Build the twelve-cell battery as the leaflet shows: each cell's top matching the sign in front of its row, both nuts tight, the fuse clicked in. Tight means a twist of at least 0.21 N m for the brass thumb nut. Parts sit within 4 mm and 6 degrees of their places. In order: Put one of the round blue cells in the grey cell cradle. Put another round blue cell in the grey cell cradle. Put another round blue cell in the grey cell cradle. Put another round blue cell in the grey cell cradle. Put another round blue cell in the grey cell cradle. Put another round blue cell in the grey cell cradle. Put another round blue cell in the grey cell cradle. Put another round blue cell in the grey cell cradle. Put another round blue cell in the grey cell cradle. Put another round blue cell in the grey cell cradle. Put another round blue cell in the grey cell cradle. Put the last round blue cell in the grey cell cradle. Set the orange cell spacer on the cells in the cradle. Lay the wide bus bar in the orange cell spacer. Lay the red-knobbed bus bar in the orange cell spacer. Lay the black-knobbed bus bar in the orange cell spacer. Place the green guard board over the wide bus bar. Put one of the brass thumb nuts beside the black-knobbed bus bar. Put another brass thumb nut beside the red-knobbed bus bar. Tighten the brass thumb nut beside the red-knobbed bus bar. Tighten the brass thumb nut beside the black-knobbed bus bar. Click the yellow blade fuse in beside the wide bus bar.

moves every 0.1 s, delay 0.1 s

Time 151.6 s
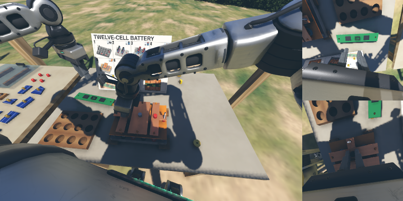C550 R470592307473596503509500600015e552516291 L426572342500600500413500549027e380526286 E516550

hold
hold
R500500500
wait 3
R500500500500500500515 L499503500500505500540
R500499500500500500512 L498507500500512500540
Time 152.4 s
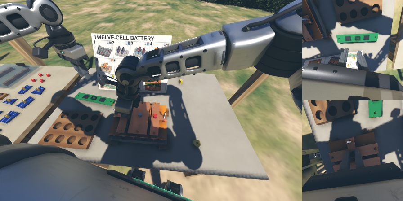C550 R470593307473596503510500600017e551517291 L426572342500600500413500550027e380526286 E516550

R500493500 L496513500500520500540
R502485500 L495518500500527500517
R511476498499502499500 L494520500500531500500
R523471497499504498500 L494520500500532500500
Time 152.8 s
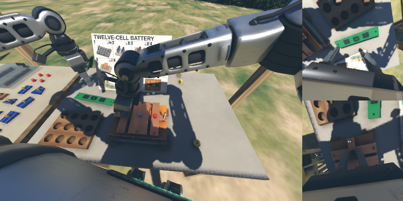C550 R471588306473596503510500600027e552515291 L424579342500600500435500576077e379528285 E516550

R536479494499506498500 L494520499500532500500
R546490492498508497500 L494521500500532500500
R550495492498509496500 L494521500500532500500
R551496492498510496500 L494520500500532500500
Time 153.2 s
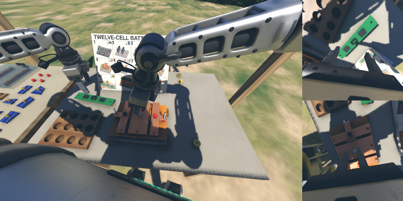C550 R485581304476597503519501598027e566508287 L422587342500600499473501596077e379530284 E516550

R551496492498510496500e539488481 L494521499501530500500
R551496492498509496500e537489479 L495521499501526500500
R551496492498509496500e537492477 L497519500500516500500
R551496492498509496500e537494474 L499515500
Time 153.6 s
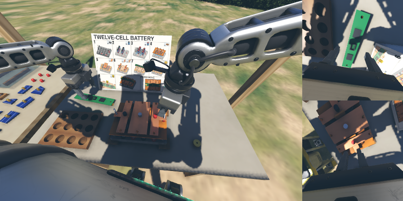C550 R510578300482598504534502594027e583503279 L419597341500600500521500598077e378531283 E516550

R551495492498509496500e535496472 L500509500500501500500
R551495491498509496500e534498469
R551496491498509496500e532500467
R551496492498509496500
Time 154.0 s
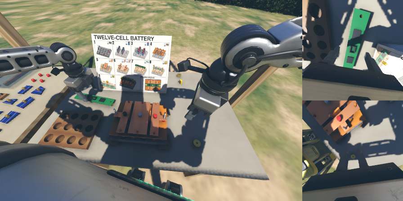C550 R533576296488599504547502588027e600501266 L419601341500600499524501597077e378531283 E516550

R551495492498509496500
R551495492498509496500
R551495492498509495500
R550496492498509495500e518506465
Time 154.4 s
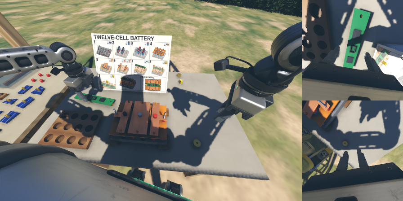C550 R555574292494600503559502580027e613503249 L419600341500600499524501597077e378531283 E516550

R546496493498508496500e514506468
R540496494498507497500
R529497495499506497500
R518498497
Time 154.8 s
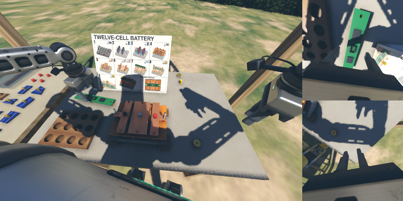C550 R572572289498600501568501574027e620507235 L419600341500600499523501597077e378531283 E516550

R508499499499501499500
hold
hold
hold
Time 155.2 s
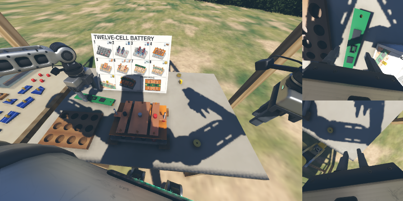C550 R577572288500600500570500571027e621509232 L419600341500600499523501597077e378531283 E516550

L500505500
L500511500
L501517500
L502521500
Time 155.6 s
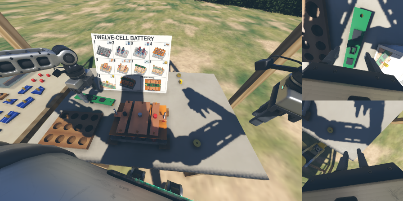C550 R577572288500600500570500571027e621509232 L419604341500600499523501597077e378532284 E516550

L501517500
L500511500
L500505500
hold
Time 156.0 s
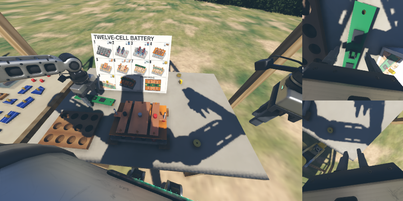C550 R577572288500600500570500571027e621509232 L419610341500600499523501597077e380533286 E516550

hold
L500500500501500500460
L500500500501500500460
R501500500 L500500500500500500460
L500500500500500500489
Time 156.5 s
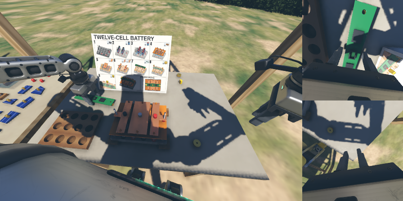C550 R577572288500600500570500571027e621509232 L419610341500600500524500597044e379533285 E516550

hold
hold
L500496500
L500489500
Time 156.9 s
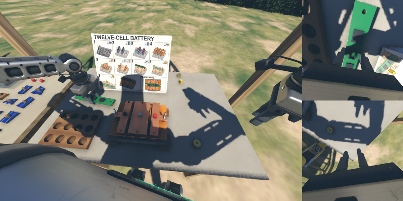C550 R577572288500600500570500571027e621509232 L419610341500600500524500597044e379533285 E516550

L503476499
L508462496
L516457491499499500500
L525460486499498500500
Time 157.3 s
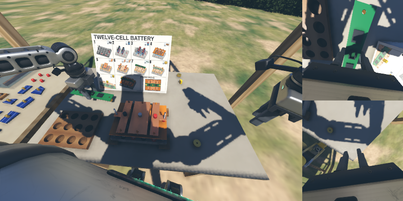C550 R577572288500600500570500571027e621509232 L421600341500600501523499597044e378532283 E516550

Re500500500 L533468482e504491507
L539477479500498500500
L543484478500497500500
L544488476499497500500
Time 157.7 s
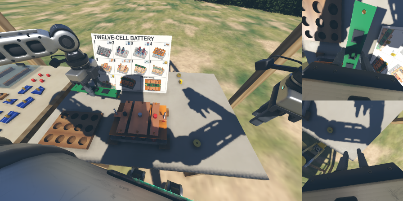C550 R577572288500600500570500571027e621509232 L437585332499600501520500598044e380528286 E516550

L544489476499497500500
L544489476500497500500e519487525
L545489476500497499500e525484527
L545489476499498499500e529483528
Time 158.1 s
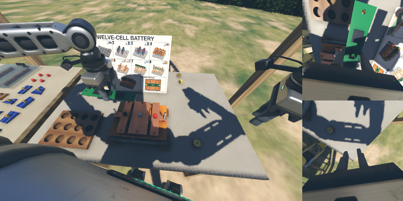C550 R577572288500600500570500571027e621509232 L457580321499600501515500599044e387524296 E516550

L545489476499498499500
L544489476500497500500
L542491478500497500500
L538495480500498499500
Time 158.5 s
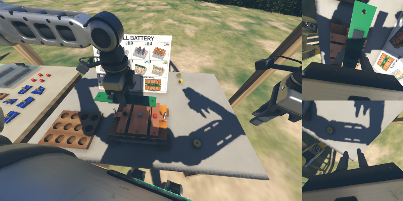C550 R577572288500600500570500571027e621509232 L476575310499600500511500599044e402517309 E516550

L527502485499498499500
L513508493
R499500500 L504509499
hold
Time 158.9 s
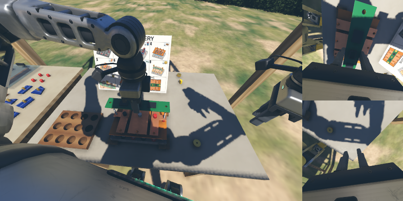C550 R577572288500600500570500571027e621509232 L486576305499600499509501600044e415514316 E516550

hold
hold
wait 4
L500503500
L499506501501500500500
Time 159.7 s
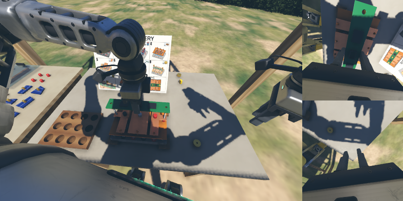C550 R577572288500600500570500571027e621509232 L486578305500600499509501600044e415515316 E516550

L499507500
L500507500
L500507500
L500506500
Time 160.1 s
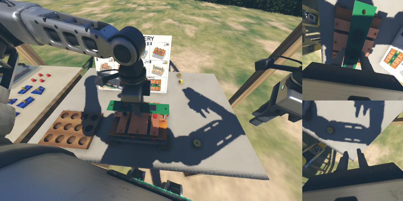C550 R577572288500600500570500571027e621509232 L486581305500600500509500600044e415516316 E516550

hold
hold
hold
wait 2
L500505500e500498500
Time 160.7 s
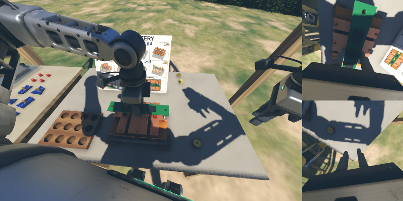C550 R577572288500600500570500571027e621509232 L486582305500600500509500600044e415517317 E516550

L500510500
L500512500
L500513500
L500513500
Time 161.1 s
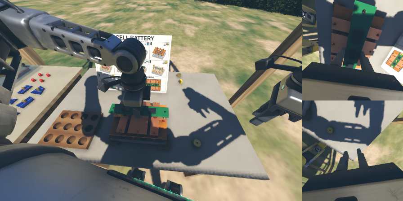C550 R577572288500600500570500571027e621509232 L486586305500600500509500600044e416518317 E516550

L500511500
hold
hold
R505500499500502500500 L499501500500500500519
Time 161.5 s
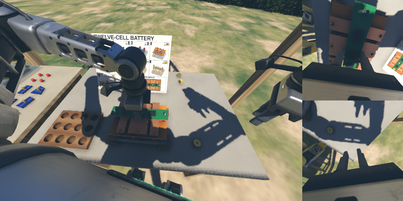C550 R577572288500600500570500571027e621509232 L486590305500600500509500600044e416520318 E516550

R512500497500505500500 L500500500
R523500493500510500500 L500492500
R531500490500513500500 L502484499500499500500
R533500490500513500500 L514480495500496500500
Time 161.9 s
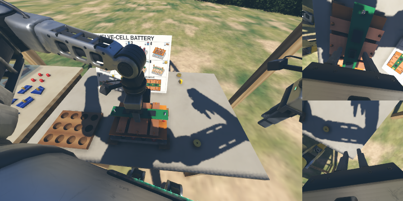C550 R584572286500600500577501563027e622511227 L486588305500600500509500600063e416520317 E516550

R529500492500512500500 L528480490500493500500
R521501494500509499500 L540486486500490500500e545486511
R512500496500506499500 L547494483499488500500e554489510
R506500498 L549498482499488500500e557493506
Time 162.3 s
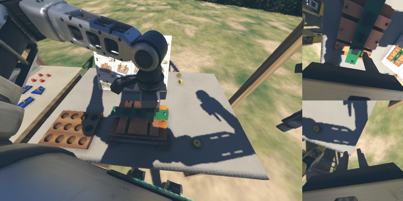C550 R595572283500600500587500550027e624518217 L499581300500600500496500600063e428515320 E516550

R502500500 L549499481500488499500
L549498481500487499500
L549500482500487500500
L548507483500488499500
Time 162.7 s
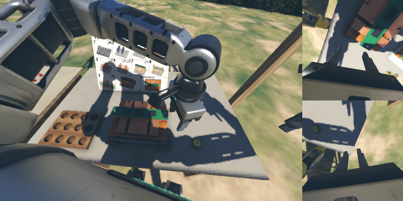C550 R596572283500600500587500549027e625518216 L521580292499600500477500597063e454512321 E516550

L546514483500488499500e547507488
L539526485500490499500e542512487
L531537489500492499500e534519489
L520541494500495499500
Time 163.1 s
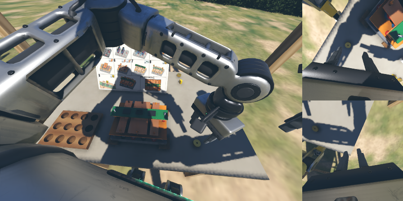C550 R596572283500600500587500549027e625518216 L538587285499600500462500593063e475516316 E516550

L510540497500498499500
L504531499
L501519500
L500508501
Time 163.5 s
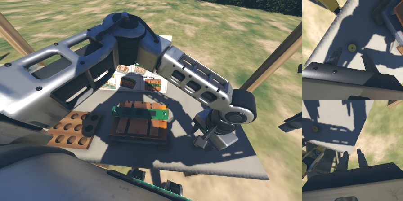C550 R596572283500600500587500549027e625518216 L545604283500600500458500591063e483525313 E516550

hold
hold
hold
hold
L500505500
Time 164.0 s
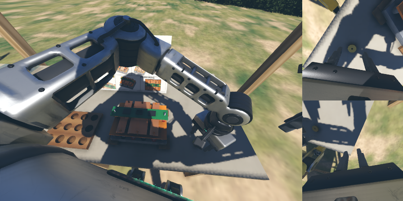C550 R596572283500600500587500549027e625518216 L545605283500600500458500591063e483527314 E516550

L500509500
L500514499
L501518499
L501515499
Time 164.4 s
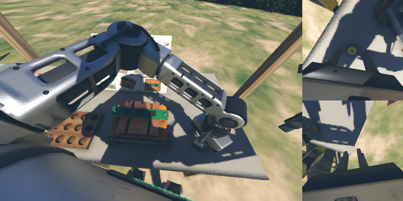C550 R596572283500600500587500549027e625518216 L545610283500600500458501591063e484529313 E516550

L500509500501499500460
L500504500501499500460
L500501500500500500469
hold
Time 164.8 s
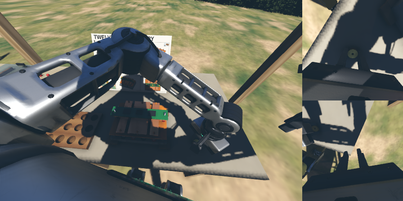C550 R596572283500600500587500549027e625518216 L545613283500600500457500590029e485532313 E516550

L500499500
Re500500500 L500492500e500492500
L499482500
L496468501500497500500
L491457503500493500500
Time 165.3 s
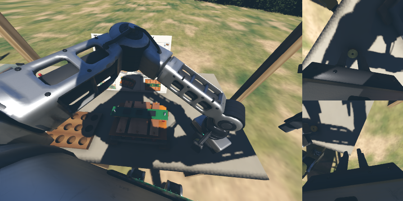C550 R596572283500600500587500549027e625518216 L545610283500600500457500590029e484529313 E516550

L482455505500487500500
L473459508500481501500e471470509
L465468510499475501500e465473509
L459478511499471500500
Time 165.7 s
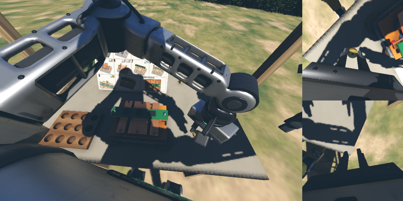C550 R596572283500600500587500549027e625518216 L537591285500600501441500580029e475517316 E516550

L457486513500470500500
L457492513500469501500
L457495512499469501500
L456495512500469501500e453490500
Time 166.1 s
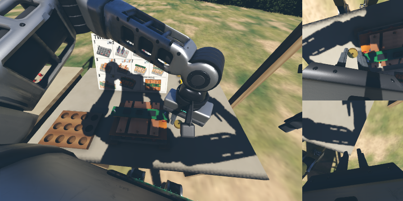C550 R596572283500600500587500549027e625518216 L518584290501600500411500546029e455510320 E516550

L456495512500469501500e452490496
L457494513500469500500e450495493
L457494513500469500500e448498490
L457495513500469501500e450498486
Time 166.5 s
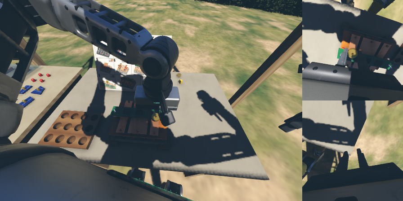C550 R596572283500600500587500549027e625518216 L499581296501600500400501499029e433506319 E516550

L457495512500469501500e450500482
L457494512500469501500e449504478
L457494512500470500500e450507473
L458495512500470500500
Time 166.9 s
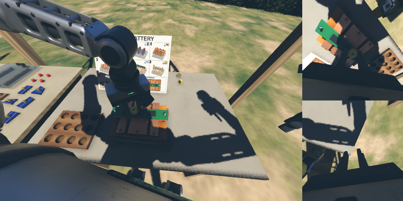C550 R596572283500600500587500549027e625518216 L480579302500600500412501453029e410507311 E516550

L461498511500472501500
L467502510500477501500
L480508507500486501500
L492511503
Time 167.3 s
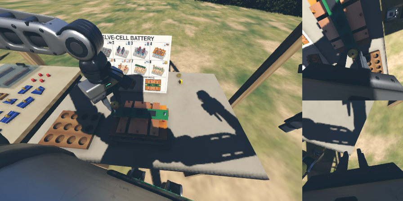C550 R596572283500600500587500549027e625518216 L463578306501600500439501421029e391514298 E516550

L499508501
L501502500500500500500
hold
hold
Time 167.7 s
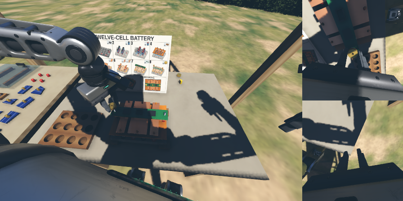C550 R596572283500600500587500549027e625518216 L461581307500600500443500418029e390516298 E516550

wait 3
L500504501
L500507501
L500508501
L500507500
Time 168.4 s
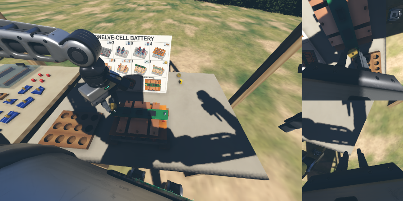C550 R596572283500600500587500549027e625518216 L461583307500600500442500418029e390516298 E516550

hold
hold
hold
L500503500
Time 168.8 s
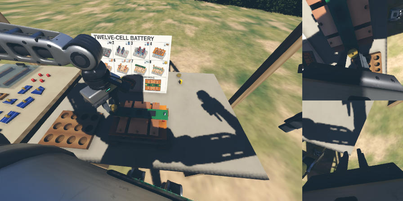C550 R596572283500600500587500549027e625518216 L461584307500600500442500418029e390517299 E516550

L500506501
hold
L500501501500500500515
L500501501500500500513
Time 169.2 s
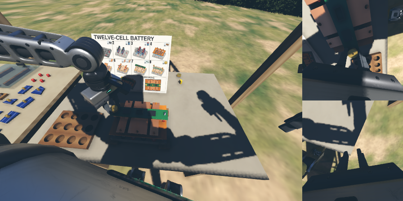C550 R596572283500600500587500549027e625518217 L461586307500600500442500418031e391517299 E516550

hold
hold
hold
L500495500
L500487500
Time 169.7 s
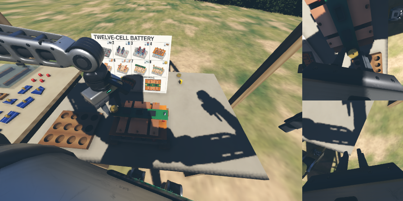C550 R596572283500600500587500549027e625518216 L461586308500600500442500418042e391517299 E516550

L501476503
L503469506
L506470511e508485502
L508476515e509484504
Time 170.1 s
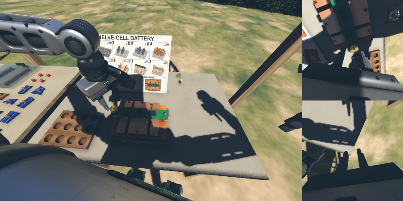C550 R596572283500600500587500549027e625518216 L462576309500600500442500418042e391514298 E516550

L507484512
L505491507
L502496504
hold
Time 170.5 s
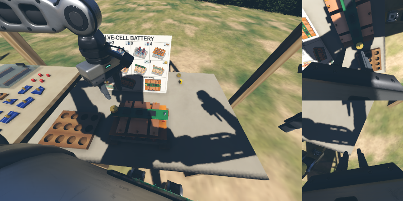C550 R596572283500600500587500549027e625518216 L465569314500600500442500418042e394510300 E516550

hold
hold
B500500503
B500500513
B500500528
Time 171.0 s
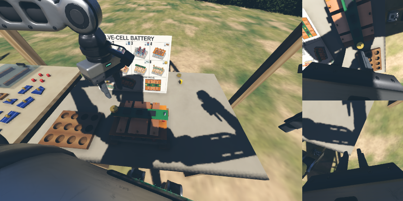C550 R596572283500600500587500549027e625518217 L465568314500600500442500418042e394509299 E516550

R499500501 L499500500 B500500542
B500500553
L499500500 B500500561
B500500567
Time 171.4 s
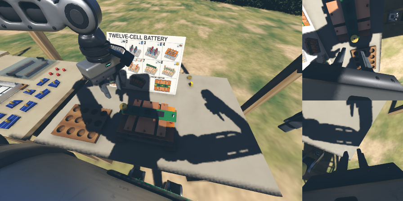C550 R596572283500600500587500549027e625518217 L465568314500600500442500418042e394509300 E516550

B500500571
B500500571
B500500567
R500500500 B500500561
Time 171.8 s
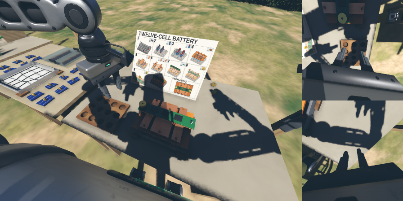C550 R596572283500600500587500549027e625518217 L464568314500600500442500418042e394510299 E516550

B500500553
B500500542
B500500529
B500500514
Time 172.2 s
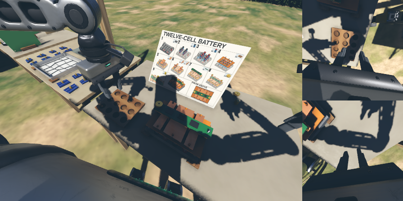C550 R596572283500600500587500549027e625518217 L464568314500600500442500418042e394510299 E517550

R501500499 L501500500
hold
L501500500
hold
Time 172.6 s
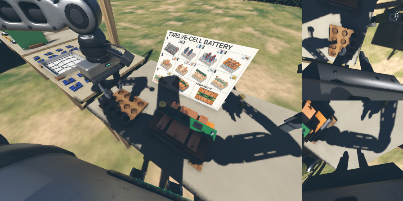C550 R596572283500600500587500549027e625518216 L465568314500600500442500418042e394510300 E516550

hold
R501500501500500500535
R503503506501503500500
R506506514502507500500
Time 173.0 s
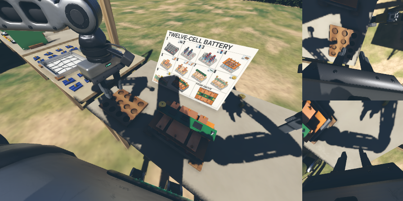C550 R597572283500600500587500549054e625518217 L465568314500600500442500418042e394509300 E516550

R512511525503512500500
R518515535504517500500
R521517541505520499500
R522518543506520499500
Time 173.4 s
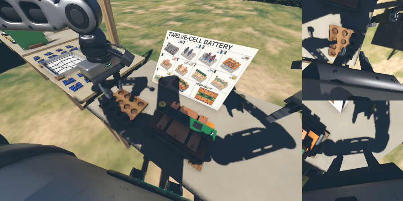C550 R603578296501600505596498529062e624517223 L465568314500600500442500418042e394509300 E516550

R522518543506520500500
R522518543506521500500
R522518543506521499500
R522518543507521499500
